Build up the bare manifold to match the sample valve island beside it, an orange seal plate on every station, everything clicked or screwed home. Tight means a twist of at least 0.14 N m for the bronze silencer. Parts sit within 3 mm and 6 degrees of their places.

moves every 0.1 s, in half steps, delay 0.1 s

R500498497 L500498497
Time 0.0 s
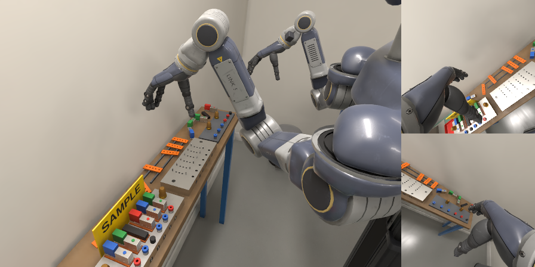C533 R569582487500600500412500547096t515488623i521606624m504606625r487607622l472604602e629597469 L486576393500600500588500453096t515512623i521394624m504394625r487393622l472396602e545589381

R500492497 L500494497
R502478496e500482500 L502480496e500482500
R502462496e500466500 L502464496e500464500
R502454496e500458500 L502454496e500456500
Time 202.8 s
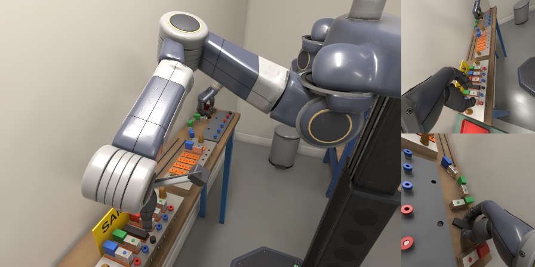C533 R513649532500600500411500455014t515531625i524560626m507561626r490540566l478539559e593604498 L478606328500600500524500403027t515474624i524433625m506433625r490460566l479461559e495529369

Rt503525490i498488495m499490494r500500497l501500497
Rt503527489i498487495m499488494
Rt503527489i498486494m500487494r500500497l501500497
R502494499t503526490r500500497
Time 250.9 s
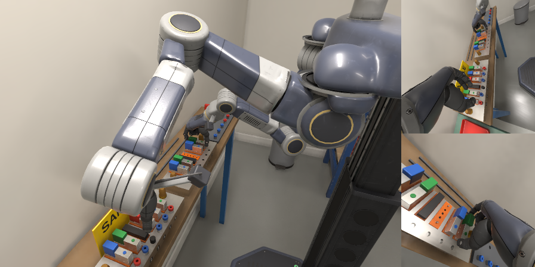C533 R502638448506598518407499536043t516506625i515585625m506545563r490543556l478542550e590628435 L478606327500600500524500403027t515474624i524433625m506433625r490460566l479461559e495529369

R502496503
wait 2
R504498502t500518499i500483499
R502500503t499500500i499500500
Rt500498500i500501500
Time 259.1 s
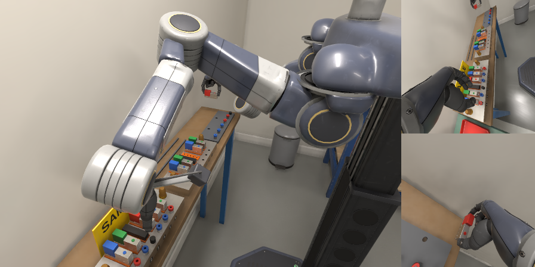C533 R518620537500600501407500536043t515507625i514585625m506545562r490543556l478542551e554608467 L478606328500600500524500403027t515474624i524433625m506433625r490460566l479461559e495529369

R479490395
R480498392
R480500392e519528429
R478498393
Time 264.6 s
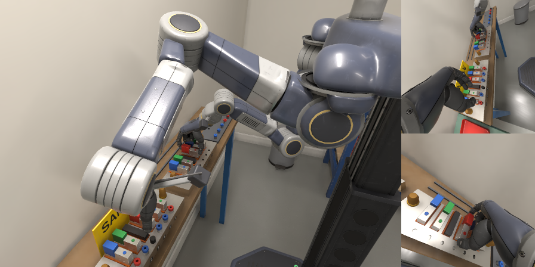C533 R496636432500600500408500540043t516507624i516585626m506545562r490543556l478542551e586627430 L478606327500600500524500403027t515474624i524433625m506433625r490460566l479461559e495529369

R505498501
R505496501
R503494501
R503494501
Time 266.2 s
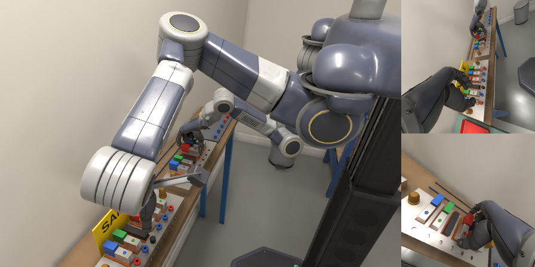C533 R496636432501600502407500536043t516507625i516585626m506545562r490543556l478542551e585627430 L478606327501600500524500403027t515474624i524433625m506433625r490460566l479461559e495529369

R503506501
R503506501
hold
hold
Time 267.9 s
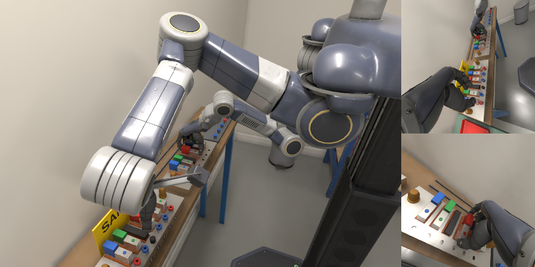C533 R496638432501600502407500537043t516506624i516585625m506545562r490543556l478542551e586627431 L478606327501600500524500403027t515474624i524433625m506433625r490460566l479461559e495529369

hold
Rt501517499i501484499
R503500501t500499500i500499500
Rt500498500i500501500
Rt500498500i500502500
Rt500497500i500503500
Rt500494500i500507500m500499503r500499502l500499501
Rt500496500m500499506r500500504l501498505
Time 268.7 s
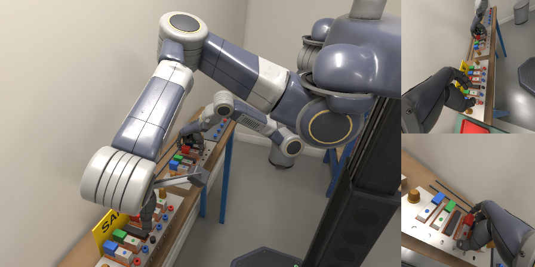C533 R496638432500600502407500536049t515502624i516589625m506545562r490543556l478542551e587627431 L478606327500600500524500403027t515474624i524433625m506433625r490460566l479461559e495529369

Rr500499503l500499503
Rm500500505r500497504
Rt500499500i500502500m500500506r500497502
Rt500496500i503506500m499500520r500498502
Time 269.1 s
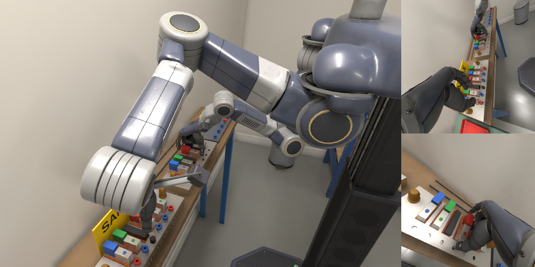C533 R496638432500600502407500536055t515499624i516594625m506544569r490540561l478541554e587627431 L478606327500600500524500403027t515474624i524433625m506433625r490460566l479461559e495529369

Rt500492499i506509499m499517543r500500502l500500501
Rt500491499i507509499m500550550r500501503l501498503
Rt500493499i505506499m501561534r500501504l500499503
R501510502m501554518r500500502l500500502
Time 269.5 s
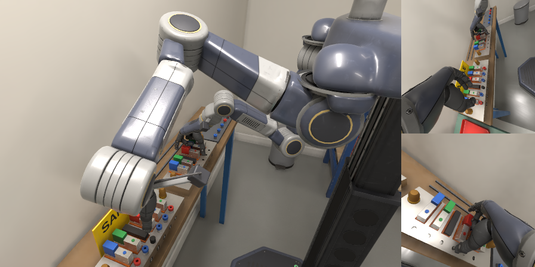C533 R496635431499600502407498536078t515489623i523606624m505559614r490540564l478539557e586627431 L479605327500600500524500403027t515474624i524433625m506433625r490460566l479461559e495529369

Rm501554510r500500502l500500502
Rm501548507
Rm501554504
Rm502558500l501500501
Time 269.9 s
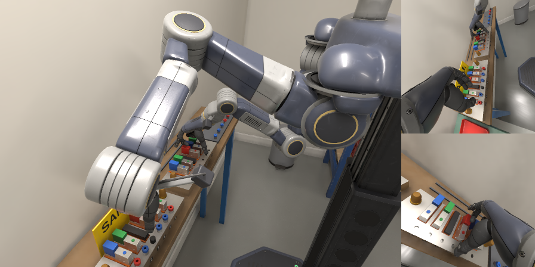C533 R496634431498600503407497537086t515488623i523606624m506572618r490540566l478539559e586627431 L479605327500600500524500403027t515474624i524433625m506433625r490460566l479461559e495529369

Rm501558498
Rm501554496
R497508506t500504501i500495501m500496502
R504472502t500513501i500488501m500469508
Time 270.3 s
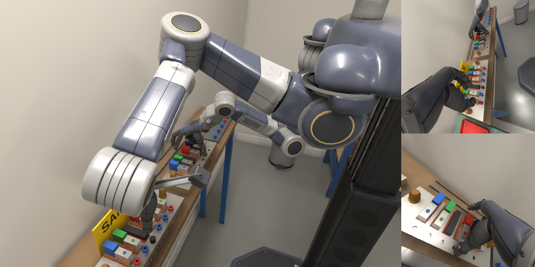C533 R495638432501600502407500537096t515489623i523605625m507628618r490540566l479539559e586627431 L477606328501600500524500403027t515474624i524433625m506433625r490460566l479461559e495529369

R512450505500496500500t500515501i500487501m499468508e477492481
R522450531500486500500t500513500i500488500m500482502e486494492
R533460562499474498500t500511500i500489500m500487501
R541476585499466498500t500513500i500489500m500488500
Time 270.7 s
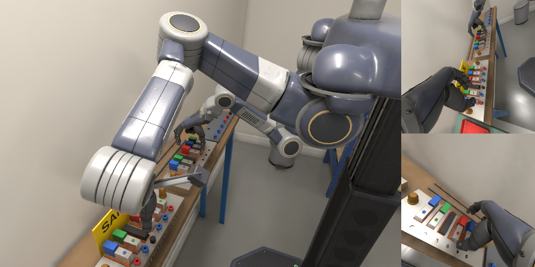C533 R498629437501600502404500529073t515505624i523590626m506596625r490540566l479539559e584626430 L478606327500600500524500403027t515474624i524433625m506433625r490460566l479461559e495529369

R546490593498462501500t500515500i500489500m500488500
R549496594498460501500t500513500i500489500m500488500
R550498591500460500500t500510500i500488500m500488500
R549500590500460500500t500507500i500495500m500488500
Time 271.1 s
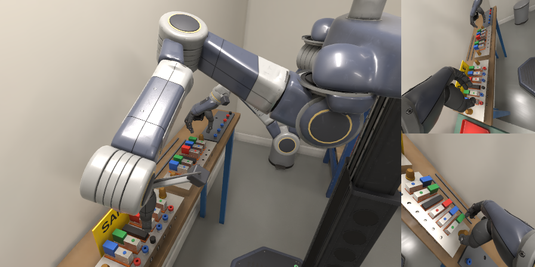C533 R509627459500600501400500497039t515522625i523573626m507578626r490540566l479539559e585627436 L478606328500600500524500403027t515474624i524433625m506433625r490460566l479461559e495529369

R549502590500460500500t500502500i500494500m500493500
R548502592500460500500t500502500m500495500
R546500589500462500500t500503499i500496499m500498499r500500499
R533500566500472500500t501514497i499493498m500493498r500500497l500500498
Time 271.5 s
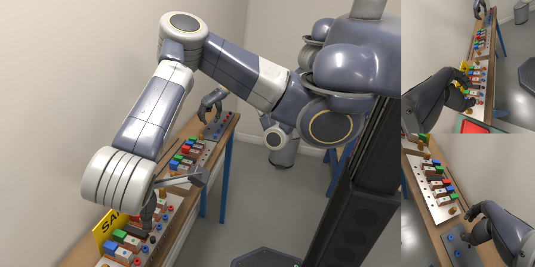C533 R519627479499600501405500468028t515526624i523568625m506570625r490540566l479539559e574625442 L478606327500600500524500403027t515474624i524433625m506433625r490460566l479461559e495529369

R523498544502482499500t499500500i501500500m500498500r499500500l500499500e491496549
R519498533502486499500t500497501i501502501r500500501l500500501e528506565
R520500530500486500500e540506567
R519502533500486500500e537500562
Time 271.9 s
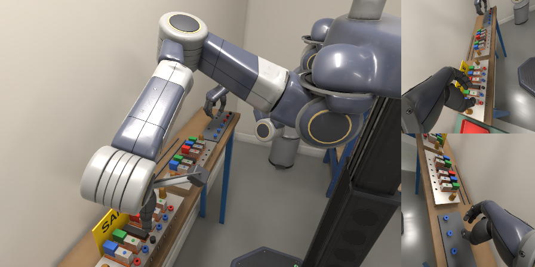C533 R523627488499600501410500456025t515527624i524567626m506567625r490540566l479539560e577625455 L478606327500600500524500403027t515474624i524433625m506433625r490460566l479461559e495529369

R521500536500486500500e537496564
R525498543500482500500e542490573
R529498550500480500500e544484576
R531500554500478500500e542478573
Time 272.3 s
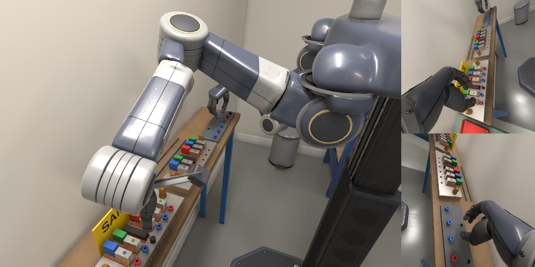C533 R528627496500600501416500445026t515526625i524567626m506568625r490540566l479539560e586623470 L478606328501600500524500403027t515474624i524433625m506433625r490460566l479461559e495529369

R537500569500472500500e546466584
R544498585500466500500e552448599
R546498593497462499500e550436600
R545500594497462499500e538426591
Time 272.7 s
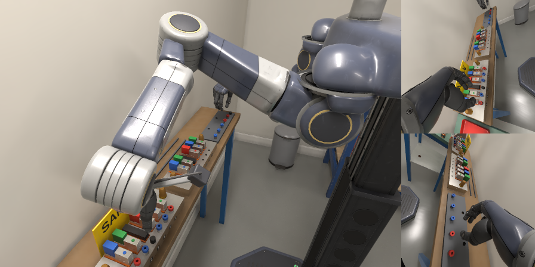C533 R536627512500600501431500427026t515526625i524568626m506568625r490540566l479539560e597612490 L478606328500600500524500403027t515474624i524433625m506433625r490460566l479461559e495529369

R544510593500462500500e527426576
R542520586503464501500e515430563
R530540557501474502500e510452538
R516558523500488500500e510480513
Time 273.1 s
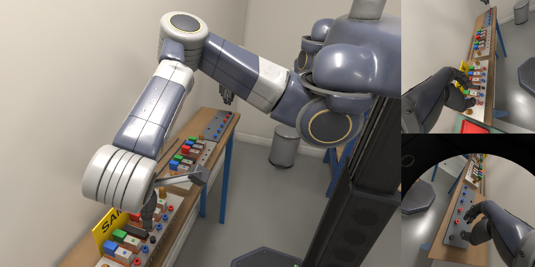C533 R545630532500600500454500411026t515526625i524568626m506568625r490540566l479539560e602598503 L478606328500600500524500403027t515474624i524433625m506433625r490460566l479461559e495529369

R507554505
R504536500
R501516497
R501504497
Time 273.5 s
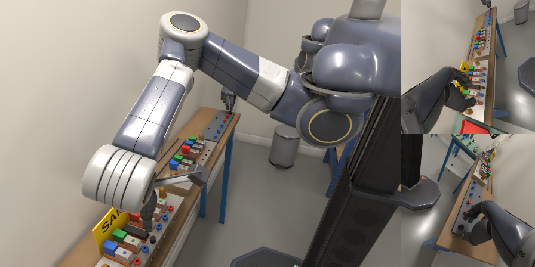C533 R546641534500600499456499410026t515526625i524568626m506568625r490540566l479539560e602599503 L478606328500600500524500403027t515474624i524433625m506433625r490460566l479461559e495529369

hold
hold
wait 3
R500498496
hold
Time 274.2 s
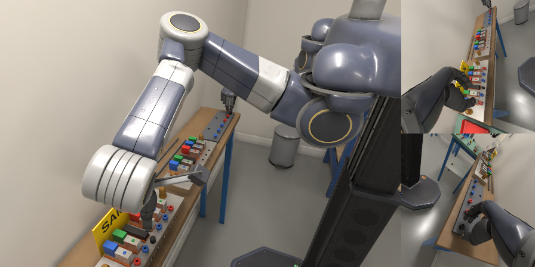C533 R546641534500600500456500410026t515526625i524568626m506568625r490540566l479539560e602599503 L478606328500600500524500403027t515474624i524433625m506433625r490460566l479461559e495529369

hold
hold
R501512497
R502524499
R503524498
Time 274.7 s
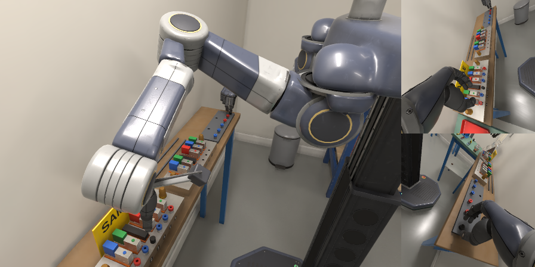C533 R546643534500600500456500410026t515526625i524568626m506568625r490540566l479539560e602600502 L478606328500600500524500403027t515474624i524433625m506433625r490460566l479461559e495529369

R502516499
R501508497
hold
hold
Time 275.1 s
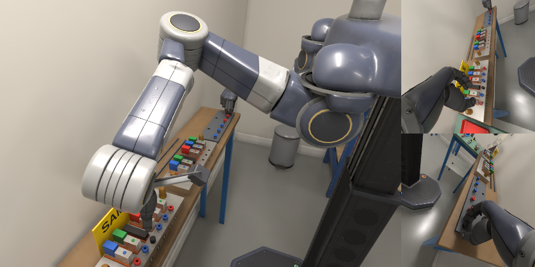C533 R546646534500600500456500410026t515526625i524568626m506568625r490540566l479539560e602600502 L478606328500600500524500403027t515474624i524433625m506433625r490460566l479461559e495529369

R502498499
hold
Rt500505500i500495500m500496500
Rt500506500i500494500m500495500
Ri500494500m500495500
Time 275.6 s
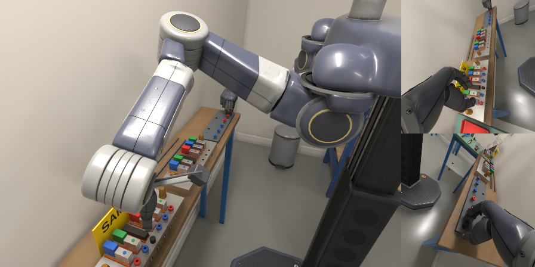C533 R546646534500600500456500410017t515531625i524563626m506564625r490540566l479539560e602600502 L478606328500600500524500403027t515474624i524433625m506433625r490460566l479461559e495529369

Rt500505500i500494500m500495500
Rt500505500i500494500m500495500
Ri499494500m500495500
Ri499493500m500495500
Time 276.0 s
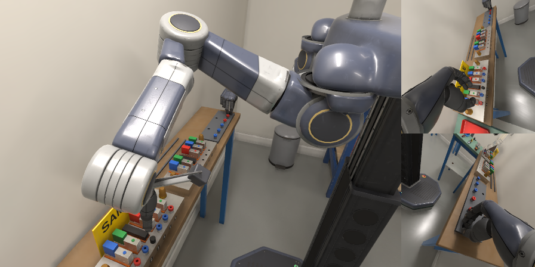C533 R546646534500600500456500410009t515534625i524557626m507559626r490540566l479539560e602600502 L478606328500600500524500403027t515474624i524433625m506433625r490460566l479461559e495529369

Rt500504499i499497499m500498499r500500499l500500499
Rt500510496i499495497m499497497r500500497l500500498
Rt501516494i498494496m499495496l501500497
Rr500500497
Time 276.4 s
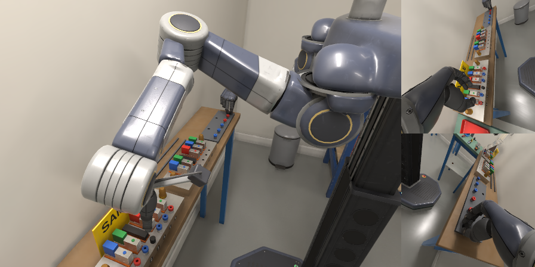C533 R546646534500600500456500410006t515536624i524557625m506559625r490540564l479539558e602600502 L478606328500600500524500403027t515474624i524433625m506433625r490460566l479461559e495529369

Ri498492498m500493498r500500497l501501497
Rt502513496r500500497
Ri499491497r500500497l500500498
Rm500493497r500500497l500500498
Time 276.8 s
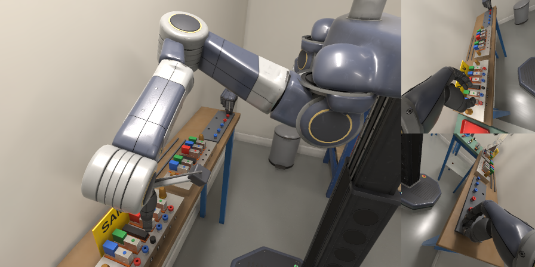C533 R546646534500600500456500410006t515536624i524557626m506558625r490540561l479540555e602600502 L478606328500600500524500403027t515474624i524433625m506433625r490460566l479461559e495529369

R502494499
R502476499i498493497r500501497l500501498
R501454495
R493438476501498502500e519482512
